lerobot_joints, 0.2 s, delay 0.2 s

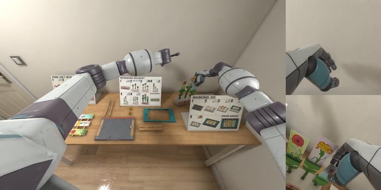R joints 80 21 -59 37 79 -51 -28, 993 -209 233, 9 5 -99, 84 54 11, 27, tips 21 34 153, 30 81 154, 6 81 155. L joints 85 29 -76 81 15 -76 100, 952 146 400, 55 -4 -84, -68 -60 -42, 26, tips 21 -35 153, 30 -81 154, 6 -81 154. Torso joints 565. Base. Head 19 42. Camera 112 27 752, 71 24 -66, 33 -95 0
{"right_j1.pos": 79.8, "right_j2.pos": 21.3, "right_j3.pos": -58.8, "right_j4.pos": 37.4, "right_j5.pos": 79.0, "right_j6.pos": -51.0, "right_j7.pos": -27.9, "right_grip.pos": 22, "right_thumb_x.pos": 21.2, "right_thumb_y.pos": 34.4, "right_thumb_z.pos": 153.5, "right_index_x.pos": 29.8, "right_index_y.pos": 81.3, "right_index_z.pos": 154.2, "right_middle_x.pos": 5.5, "right_middle_y.pos": 81.3, "right_middle_z.pos": 154.7, "left_j1.pos": 85.4, "left_j2.pos": 29.4, "left_j3.pos": -76.2, "left_j4.pos": 81.5, "left_j5.pos": 15.5, "left_j6.pos": -76.0, "left_j7.pos": 99.6, "left_grip.pos": 22, "left_thumb_x.pos": 21.3, "left_thumb_y.pos": -34.6, "left_thumb_z.pos": 153.4, "left_index_x.pos": 30.3, "left_index_y.pos": -81.2, "left_index_z.pos": 154.1, "left_middle_x.pos": 6.1, "left_middle_y.pos": -81.1, "left_middle_z.pos": 154.1, "t1.pos": 564.7, "forward.pos": 0.0, "left.pos": 0.0, "turn_left.pos": 0.0, "pan.pos": 19.1, "tilt.pos": 41.6}

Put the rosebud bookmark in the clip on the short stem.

{"right_j1.pos": 81.2, "right_j2.pos": 24.2, "right_j3.pos": -58.5, "right_j4.pos": 43.0, "right_j5.pos": 77.6, "right_j6.pos": -54.3, "right_j7.pos": -23.9, "right_grip.pos": 23, "right_thumb_x.pos": 21.3, "right_thumb_y.pos": 34.7, "right_thumb_z.pos": 153.5, "right_index_x.pos": 29.8, "right_index_y.pos": 81.4, "right_index_z.pos": 154.2, "right_middle_x.pos": 5.5, "right_middle_y.pos": 81.2, "right_middle_z.pos": 154.7, "left_j1.pos": 85.4, "left_j2.pos": 29.4, "left_j3.pos": -76.2, "left_j4.pos": 81.5, "left_j5.pos": 15.5, "left_j6.pos": -76.0, "left_j7.pos": 99.6, "left_grip.pos": 22, "left_thumb_x.pos": 21.3, "left_thumb_y.pos": -34.4, "left_thumb_z.pos": 153.5, "left_index_x.pos": 30.3, "left_index_y.pos": -81.9, "left_index_z.pos": 154.1, "left_middle_x.pos": 6.2, "left_middle_y.pos": -81.7, "left_middle_z.pos": 154.4, "t1.pos": 564.8, "forward.pos": 0.1, "left.pos": -0.1, "turn_left.pos": 0.0, "pan.pos": 19.1, "tilt.pos": 41.6}
